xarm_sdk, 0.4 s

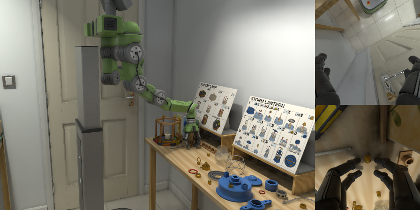R 534 -128 821, -2 -18 -98, 99 -11 0, 30, tips 18 -23 147, 18 23 146, -18 23 147, -18 -23 147. L 399 524 1095, 0 0 -100, -85 53 0, 126, tips 18 96 131, 18 -96 133, -18 -97 133, -18 96 132. Base. Camera -366 -1543 1431, 41 89 -20, 91 -41 2
right.set_servo_cartesian([534.0, -127.6, 820.7, 179.8, 10.1, 83.6])
right.set_gripper_position(204)
right.move_thumb(18.3, -22.9, 146.7)
right.move_index(18.4, 23.4, 146.3)
right.move_middle(-18.4, 22.9, 146.8)
right.move_ring(-18.4, -22.8, 146.6)
left.set_servo_cartesian([398.6, 523.9, 1094.8, 179.9, 0.0, -122.3])
left.set_gripper_position(850)
left.move_thumb(18.4, 96.0, 130.9)
left.move_index(18.4, -95.7, 132.7)
left.move_middle(-18.4, -96.5, 132.7)
left.move_ring(-18.4, 96.5, 132.3)
base.move(0.0, 0.0, 0.0)

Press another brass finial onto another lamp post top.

right.set_servo_cartesian([535.2, -126.0, 821.0, 180.3, 10.0, 83.2])
right.move_index(18.4, 23.7, 147.1)
right.move_middle(-18.4, 22.6, 146.7)
right.move_ring(-18.4, -22.9, 146.5)
left.set_servo_cartesian([398.8, 524.1, 1094.6, 179.9, -0.1, -122.3])
left.set_gripper_position(849)
left.move_index(18.4, -96.9, 131.8)
left.move_middle(-18.4, -96.7, 132.5)
left.move_ring(-18.4, 96.8, 132.1)
base.move(0.0, 0.2, 0.0)
